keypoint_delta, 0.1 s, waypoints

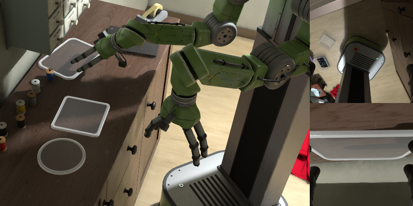R -135 1125 1469, -63 69 36, -49 0 -87, 125, tips 18 -72 147, 18 69 148, -18 69 148, -18 -69 148. L 138 938 888, 0 100 0, -81 0 58, 126, tips 18 74 147, 18 -74 147, -18 -74 147, -18 74 147. Camera 1170, 6 67 74, 100 -9 0

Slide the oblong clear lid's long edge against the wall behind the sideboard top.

R507505489505502504497500498t500499499i500504499m500503499r500497499 L499500500i500500500m500500500
